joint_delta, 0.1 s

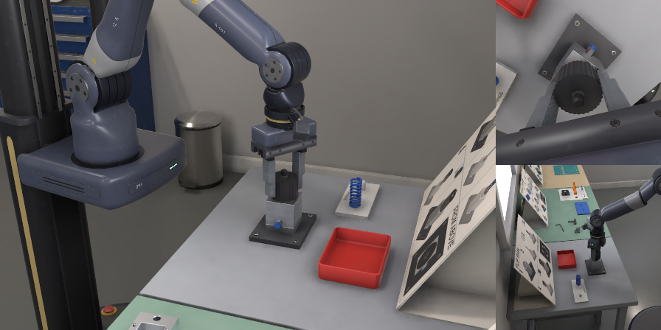R joints 5 39 82 0 59 -158, 536 -40 942, 0 0 -100, -44 -90 1, 50. Torso joints 511. Base. Camera 1002 -923 1423, -48 78 -40, 86 52 -2

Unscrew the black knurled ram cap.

R500496501500498404490 B500500500
